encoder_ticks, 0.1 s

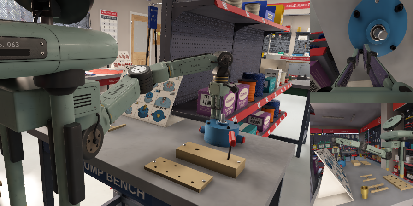R joints -15 111 89 56 -107 -102 -126, 840 -159 101, 1 0 -100, -99 12 -1, 10. Torso joints 592. Base. Camera -161 -561 399, 78 58 -24, 61 -79 3
1873,3312,3064,2688,827,892,617,10,592,0,0,2048

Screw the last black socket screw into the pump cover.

1878,3296,3042,2682,852,878,903,0,592,0,0,2048
